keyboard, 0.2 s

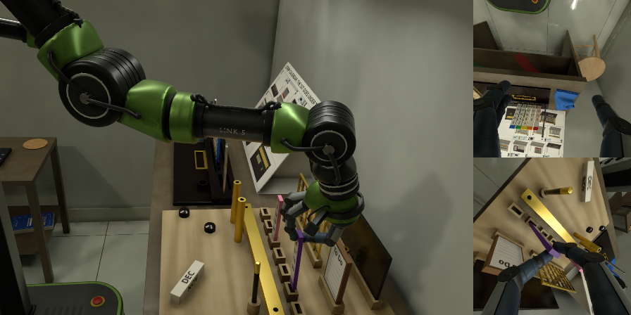R 156 462 573, -24 90 37, -82 -39 42, 13, tips 0 -6 144, 12 9 147, -12 38 147. L -349 464 1172, 47 88 7, -14 0 99, 126, tips 0 72 146, 12 -71 147, -12 -71 147. Base. Camera 1423, 4 48 88, 100 -7 0

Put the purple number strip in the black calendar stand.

R> a17 r11 w46 x13 L> x1
